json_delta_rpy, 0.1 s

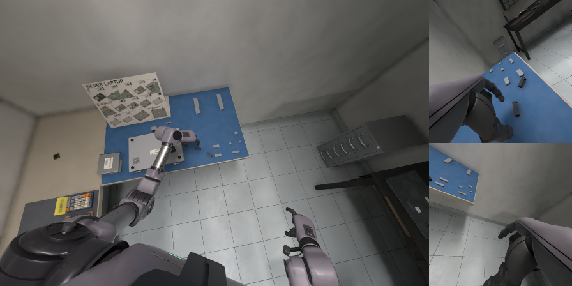R 231 -331 978, 0 0 -100, 100 0 0, 56, tips 15 -2 124, 25 95 126, 5 44 74, -11 40 66, -27 38 60. L 467 250 877, 0 -2 -100, -61 79 -2, 31, tips 15 -14 125, 23 -78 125, 5 -43 74, -11 -40 66, -27 -38 60. Base. Head 19 69. Camera 213 18 1710, 34 12 -93, 32 -95 0

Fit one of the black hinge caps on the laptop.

{"left": {"position": {"x": 1.2, "y": -6.2, "z": -8.1}, "rotation": {"roll": 0.0, "pitch": -0.1, "yaw": -1.3}}}
